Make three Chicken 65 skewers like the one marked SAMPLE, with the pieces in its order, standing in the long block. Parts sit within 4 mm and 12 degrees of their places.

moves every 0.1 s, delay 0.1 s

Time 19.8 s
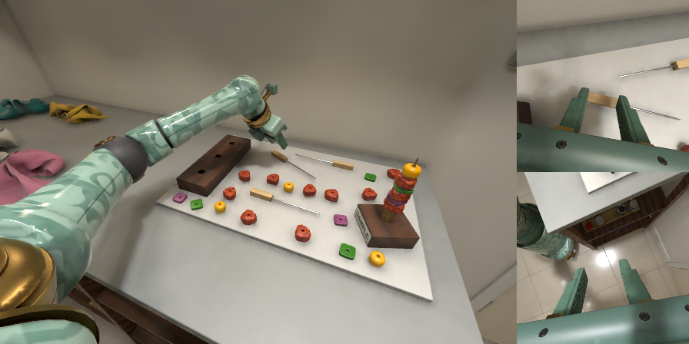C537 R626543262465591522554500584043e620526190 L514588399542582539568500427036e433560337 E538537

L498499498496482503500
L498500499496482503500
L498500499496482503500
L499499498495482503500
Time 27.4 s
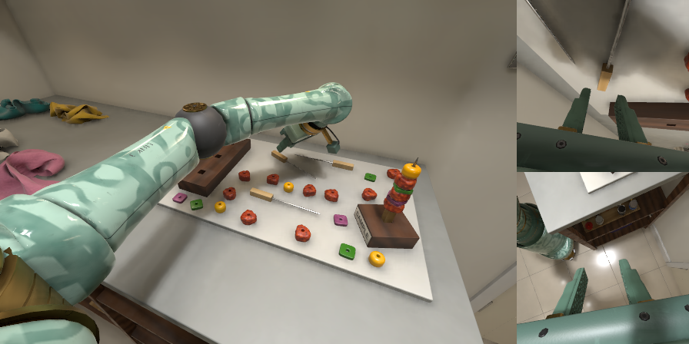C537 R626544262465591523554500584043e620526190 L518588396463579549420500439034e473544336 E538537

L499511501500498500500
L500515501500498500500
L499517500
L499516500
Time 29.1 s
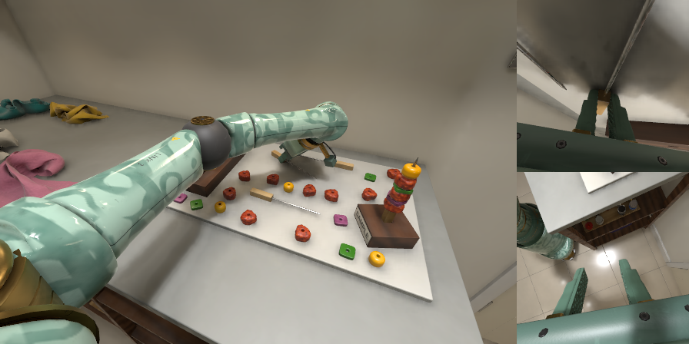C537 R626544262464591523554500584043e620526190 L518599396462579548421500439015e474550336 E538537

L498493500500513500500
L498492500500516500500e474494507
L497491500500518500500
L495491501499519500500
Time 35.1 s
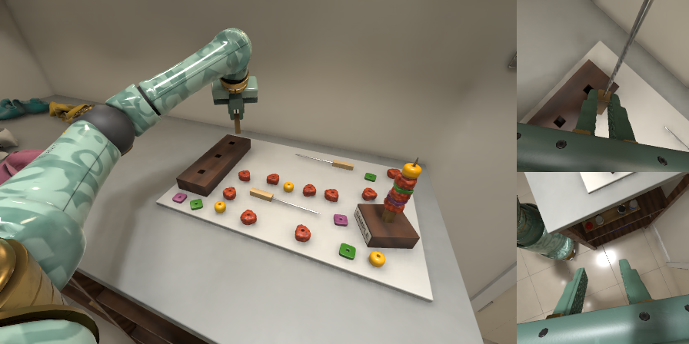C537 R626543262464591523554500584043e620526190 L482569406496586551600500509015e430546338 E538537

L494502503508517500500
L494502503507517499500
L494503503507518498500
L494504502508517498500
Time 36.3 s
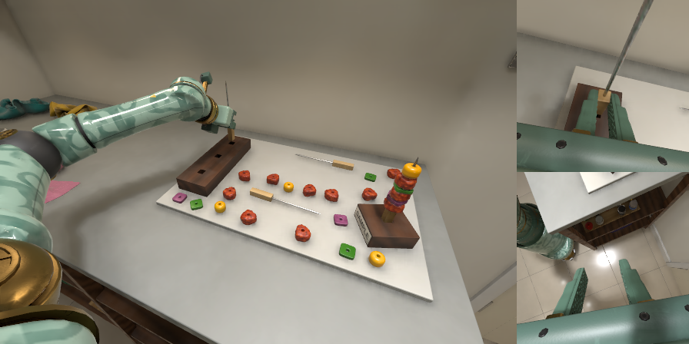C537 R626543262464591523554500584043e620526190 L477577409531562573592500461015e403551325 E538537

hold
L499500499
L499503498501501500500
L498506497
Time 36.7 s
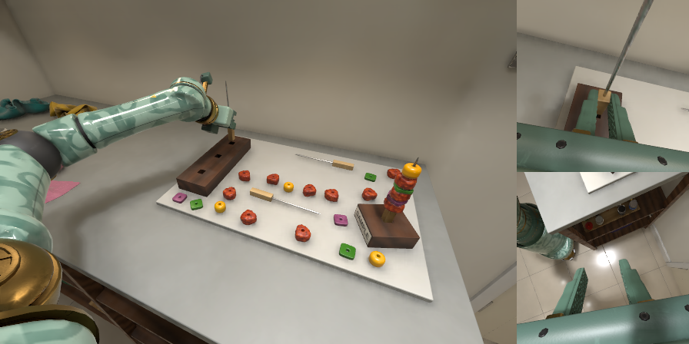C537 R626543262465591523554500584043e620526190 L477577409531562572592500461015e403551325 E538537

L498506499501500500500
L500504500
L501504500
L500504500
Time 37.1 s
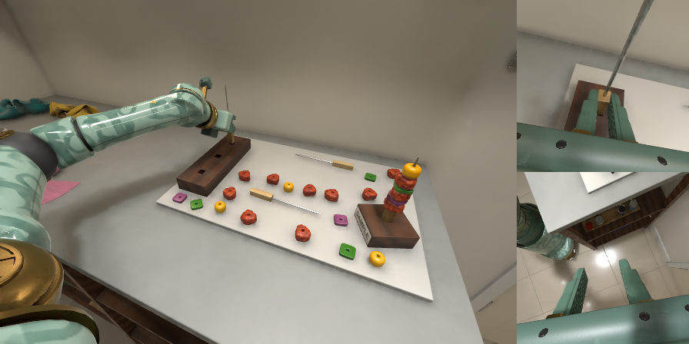C537 R626543262465591523554500584043e620526190 L476579409531561573592500460015e402551324 E538537

L500504500
L500504500
hold
hold
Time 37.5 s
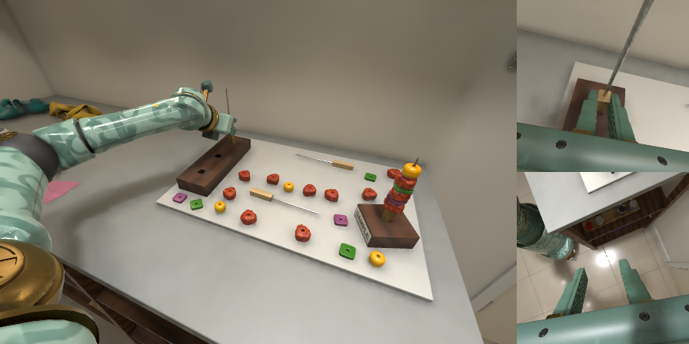C537 R626543262465591523554500584043e620526190 L477582409531561573592500460015e402552325 E538537

hold
L499504500
L500509500
L500510499
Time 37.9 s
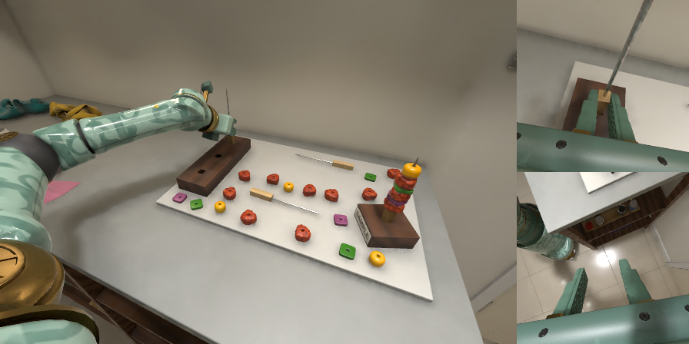C537 R626543262465591523554500584043e620526190 L476583409531561573592500460015e402552325 E538537

L500509499
L499507499
L499504500500500500519
L500501500
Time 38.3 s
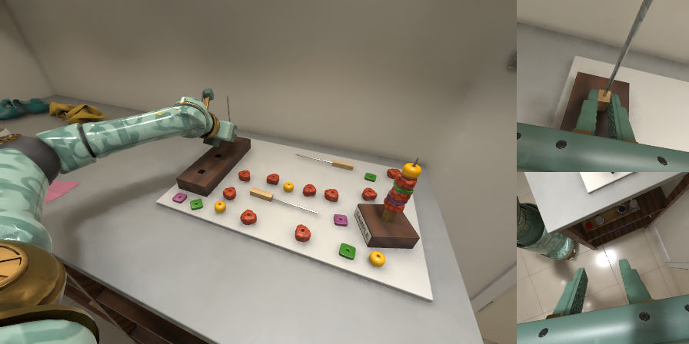C537 R626543262465591523554500584043e620526190 L476587409531561573592500461015e402553324 E538537

hold
hold
hold
hold
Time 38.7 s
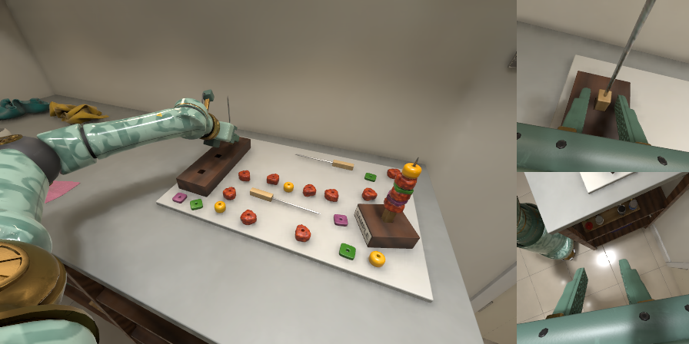C537 R626543262465591522554500584043e620526190 L477587409531561573592500461034e402553324 E538537

hold
hold
L499499487499499500500
L499499472497498501500
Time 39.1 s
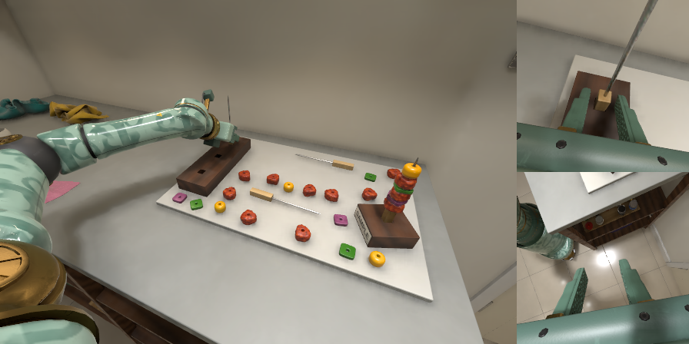C537 R626543262465591523554500584043e620526190 L477587409531561573592500461034e402553324 E538537

L504499461495497502500
L512499454493496503510
L519499452492496503500
L522499454492496503500
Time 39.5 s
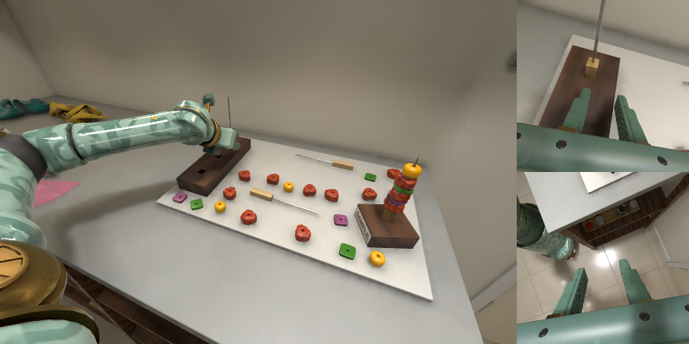C537 R626543262465591523554500584043e620526190 L479587394527566570594500465042e400551323 E538537

L523498455493496503500
L525498455493496503500e524506516
L527498455492496502500
L528497456492496502500
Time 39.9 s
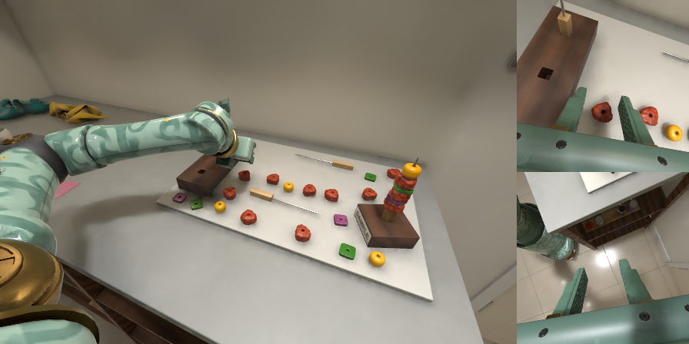C537 R626543262465591522554500584043e620526190 L489586374520574564596500470044e407554328 E538537

L528498456492496503500
L528498457493496503500
L529498456493496502500
L529498456492496502500
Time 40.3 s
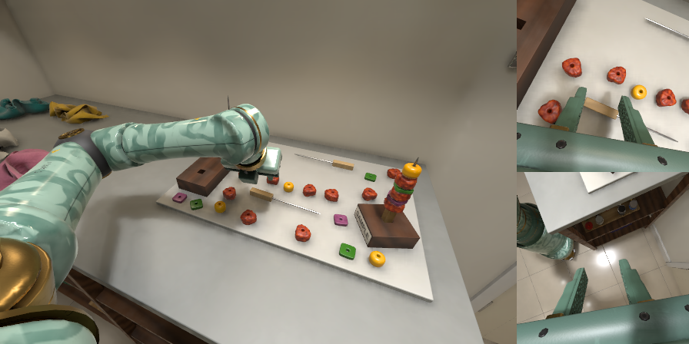C537 R626543261465591522554500584043e620526190 L501585355514581557597500476044e424555335 E538537

L529499456492496502500
L528501457492496502500
L525503460493496501500
L522504464494496501500
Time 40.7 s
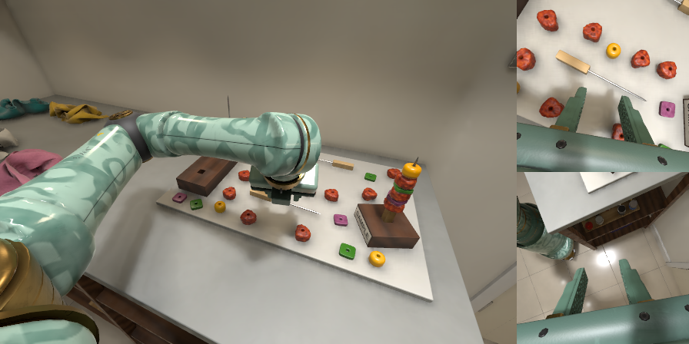C537 R626543261465591522554500584043e620526190 L513585337509587549598500482044e444548340 E538537

L516506474495497501500
L510507484496499501500
L504505493
hold
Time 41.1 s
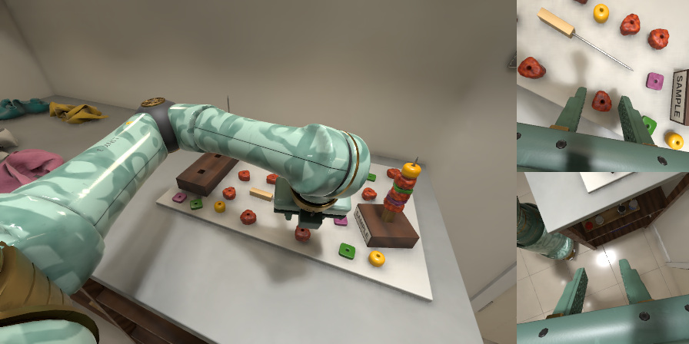C537 R626543261465591522554500584043e620526190 L521588325505590543599501487044e457544340 E538537

hold
hold
L500505499
L501511499
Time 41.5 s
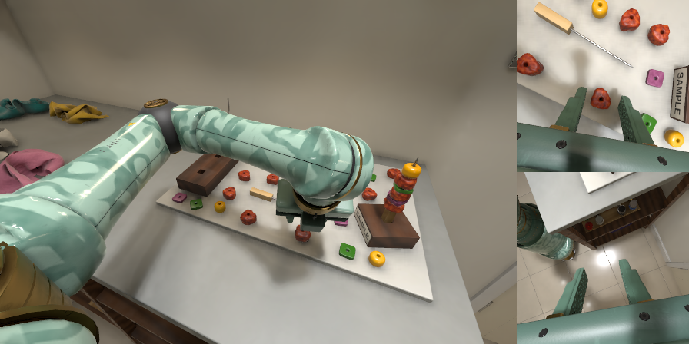C537 R626543261465591523554500584043e620526190 L521588325505591542599500486044e457544340 E538537

L501515499
L500517499
L500516499500500499500e499518499
L500513500e498516499
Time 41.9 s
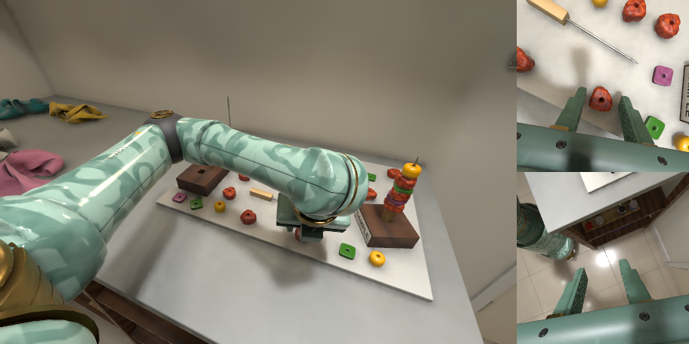C537 R626543261465591523554500584043e620526190 L522595324505591542599500486044e458549340 E538537

L499508500e498508499
L499504500e499505499
hold
L500500500
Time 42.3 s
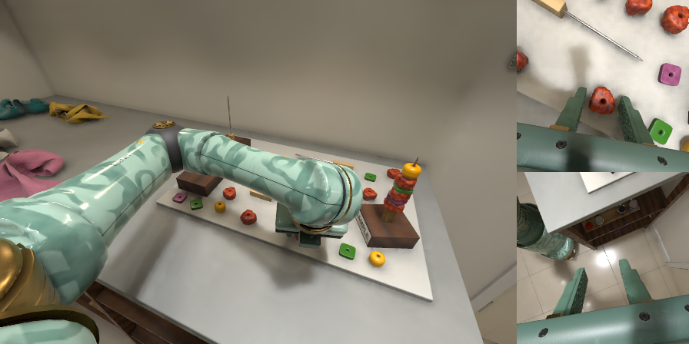C537 R626543262465591523554500584043e620526190 L522599324506591542599500486044e457554339 E538537

hold
L500500499500500500481
hold
hold
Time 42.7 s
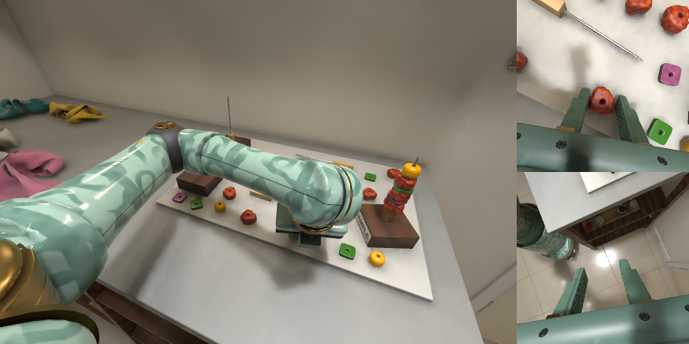C537 R626543261465591523554500584043e620526190 L522599324506591542599500487030e457554339 E538537

hold
L498496502
L496490505500500500495
L492483511
L487478520
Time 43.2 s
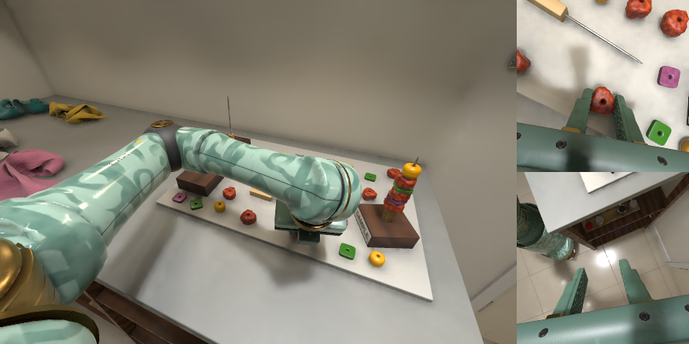C537 R626543261464591523554500584043e620526190 L521597325506591542599500487029e456553340 E538537

L483475528
L480474534
L478474537
L476474538
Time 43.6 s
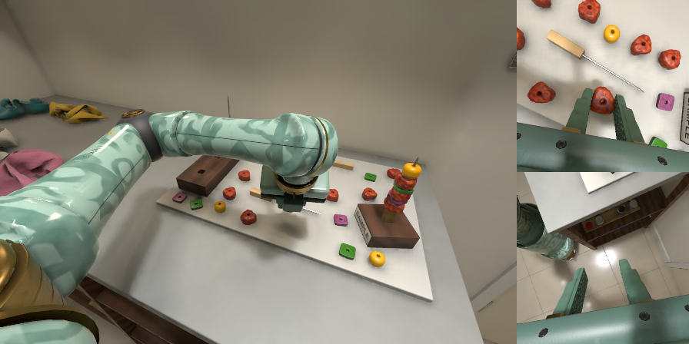C537 R626543261464591523554500584043e620526190 L514587337506591541599500486029e445548340 E538537

L476475538
L477476538e477500496
L477476539
L476477540
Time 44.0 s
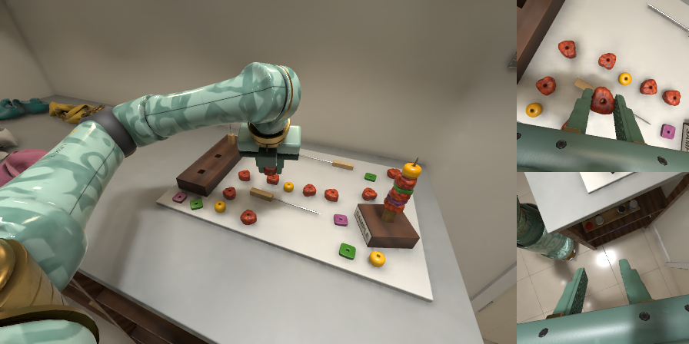C537 R626543261464591523554500584043e620526190 L504576354506591541599500486029e432546339 E538537

L476477539501500500500
L476477539
L476478539
L476478539
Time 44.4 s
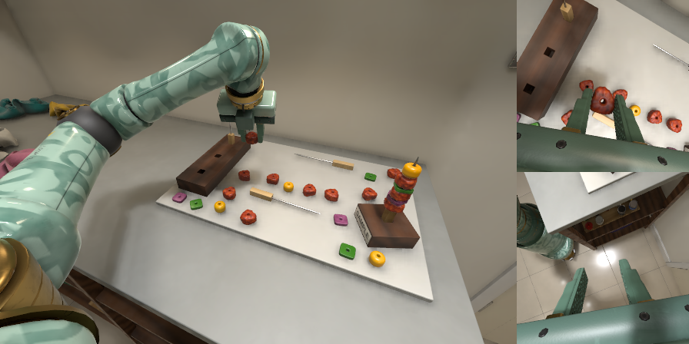C537 R626543261465591523554500584043e620526190 L494566372506591541599500486029e426545337 E538537

L476477540
L476477540
L478479537
L480481535
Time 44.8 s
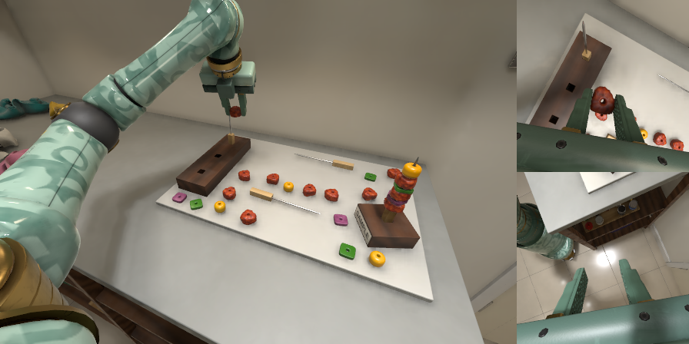C537 R626543261465591523554500584043e620526190 L483556389506591541599500486029e426543337 E538537

L484484528
L488488520
L493493512
L498496504501500500500
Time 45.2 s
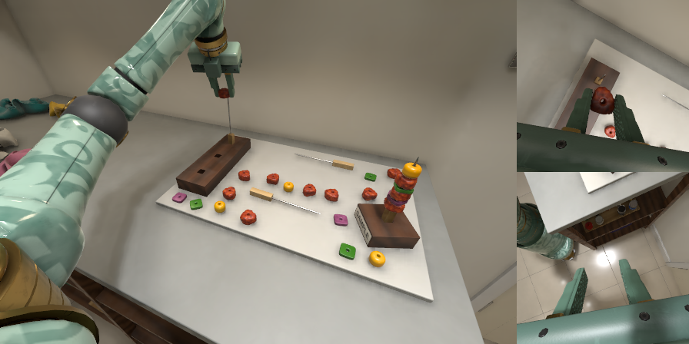C537 R626543261465591523554500584043e620526190 L475550402506591541599500486029e430541338 E538537

L500498500
hold
hold
L503500508
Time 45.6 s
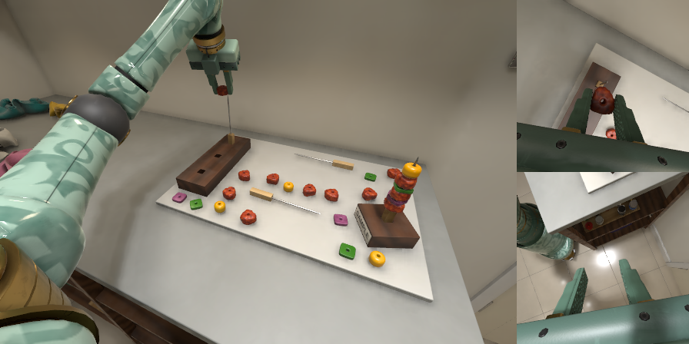C537 R626543261465591523554500584043e620526190 L475549403506591542599500486029e430541338 E538537

L505500516
L505501515
L503502511
L501503505
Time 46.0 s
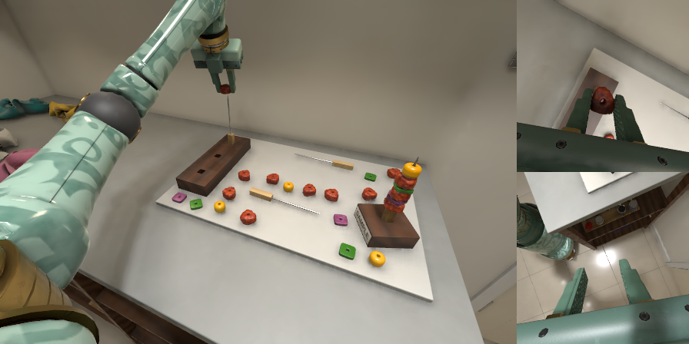C537 R626543261465591522554500584043e620526190 L476550408506591541599500486029e435540339 E538537

L500506501
L500508500
L500511500
L499520500
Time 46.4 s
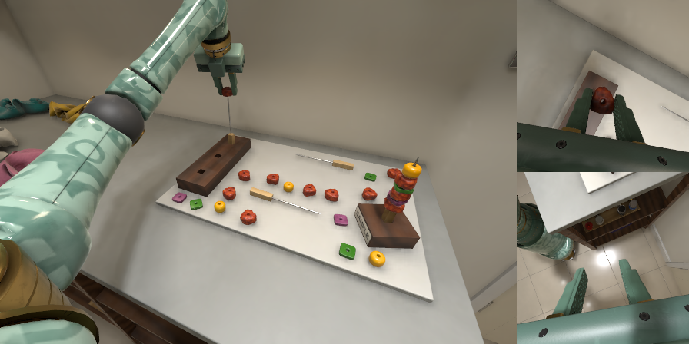C537 R626543261465591523554500584043e620526190 L477552410506591542599500486029e436542339 E538537

L500529500
L500540500
L500547500
L500544499
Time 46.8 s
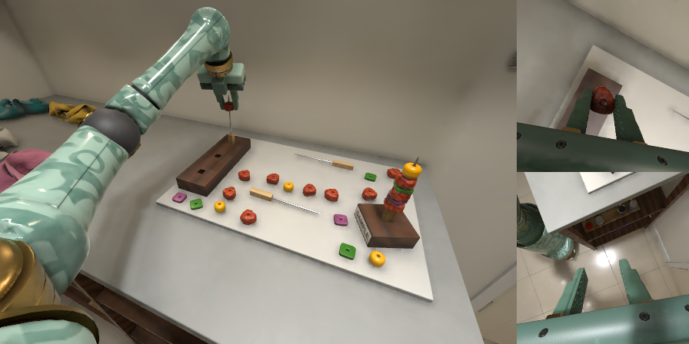C537 R626543261464591523554500584043e620526190 L477565410506591542599500486029e432549338 E538537

L500534499
L500521499
L500511500500500499515
L499503500
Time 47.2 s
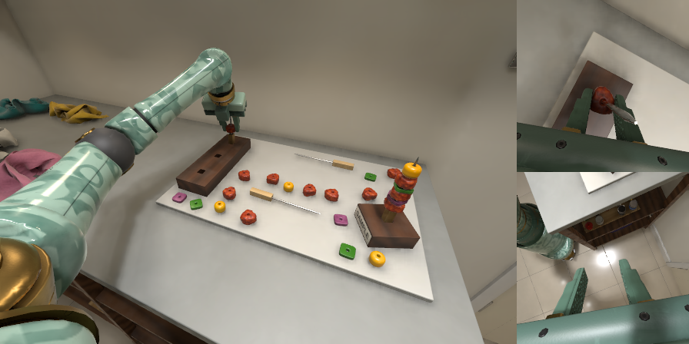C537 R626543261465591523554500584043e620526190 L477581410506591542599500486029e428556337 E538537

L499500499500500500500
hold
hold
hold
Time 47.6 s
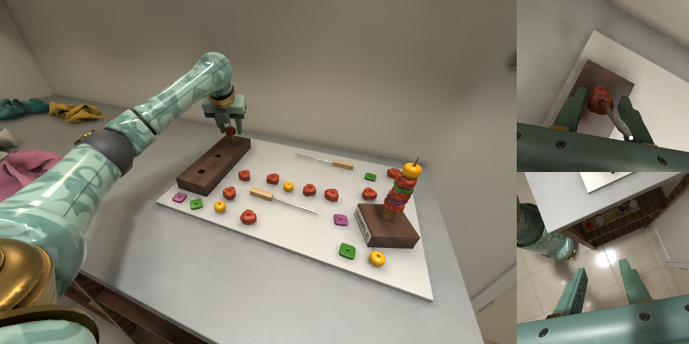C537 R626543261465591523554500584043e620526190 L477582410506591542599500486044e428556337 E538537

hold
L500487494501501500493
L501474486503501500500
L506465476504501499500
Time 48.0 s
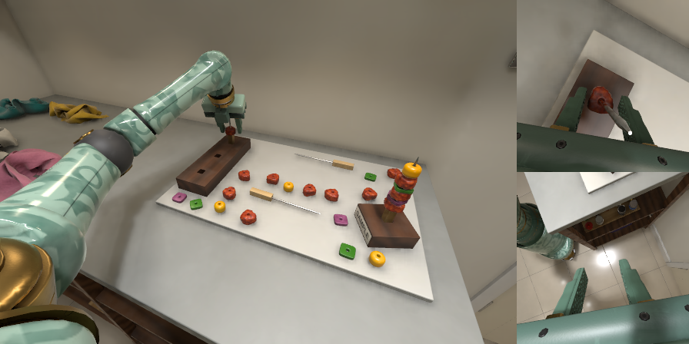C537 R626543261465591522554500584043e620526190 L477580409506590542599500485042e427556336 E538537

L513464468504502499500
L521471463504503500500
L528481460504503500500
L533490458504502499500
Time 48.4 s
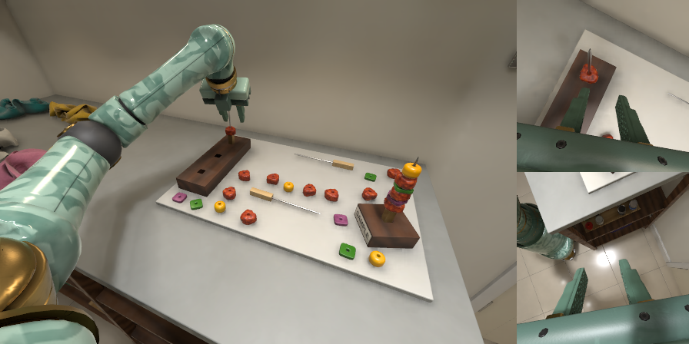C537 R626543261465591523554500584043e620526190 L483566396508587548598500483037e424551336 E538537

L536497459504502499500
L538504460504502499500
L538509462504502499500
L539512463504503499500
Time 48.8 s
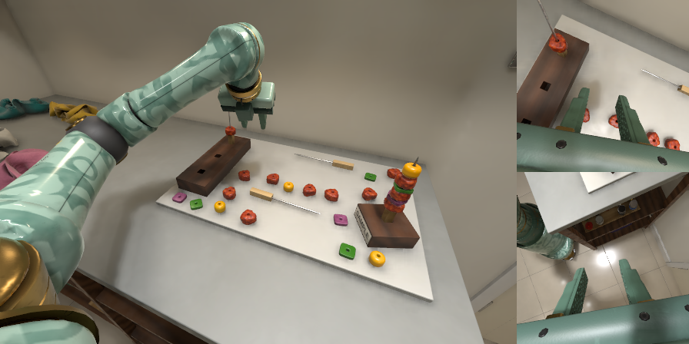C537 R626543261465591522554500584043e620526190 L498564379511583554598500480037e428550337 E538537

L539513464504503499500
L538515464503502499500
L538516464504502499500e534507503
L537516466504502499500e536508501
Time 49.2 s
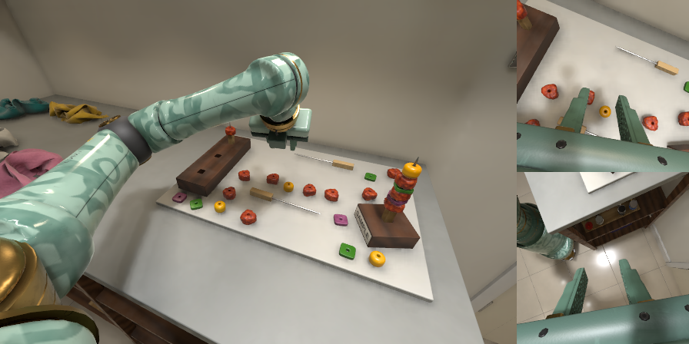C537 R626543261465591522554500584043e620526190 L515570363514579559597500476037e440551340 E538537

L538517466504503499500
L537517466504503498500
L536518467504502498500
L533519470504502499500
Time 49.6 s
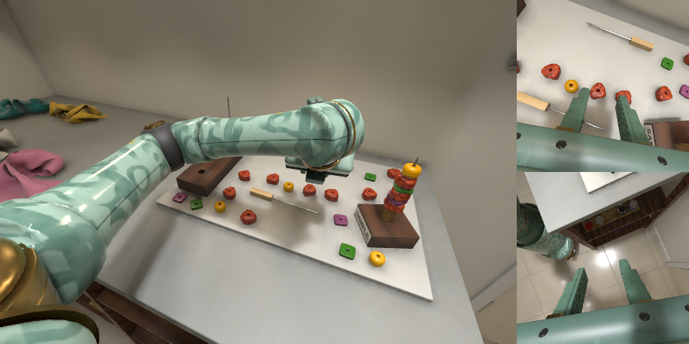C537 R626543261465591522554500584043e620526190 L532578348518575564596500473037e457554339 E538537

L529518473504502499500
L520516480502502499500e522513492
L511513488501502499500
L504507495501501499500
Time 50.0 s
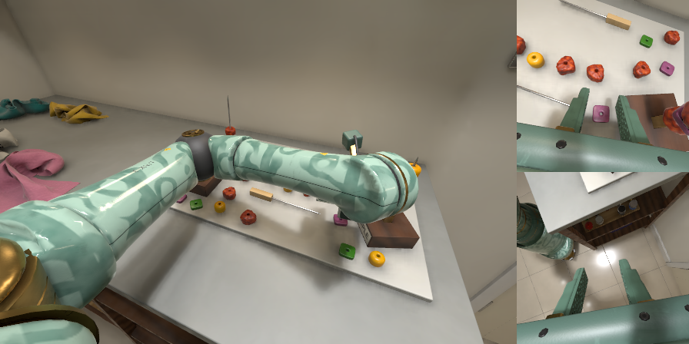C537 R626543262465591523554500584043e620526190 L544586337521571567596500470037e471557336 E538537

hold
hold
hold
L499506500500501500500
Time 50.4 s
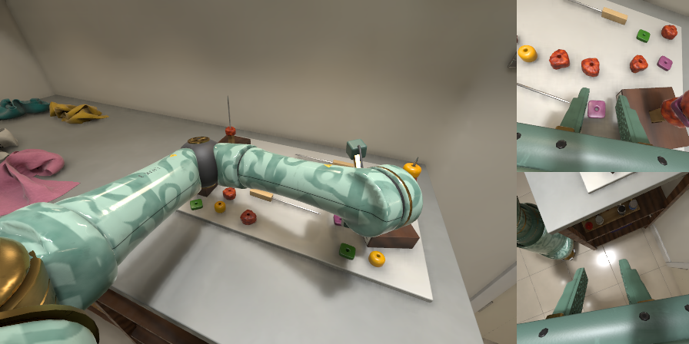C537 R626543262465591523554500584043e620526190 L546588336522571568595500470037e472559335 E538537

L499513500500502500500
L499517500500503500500
L500517500
L500516500500501500500
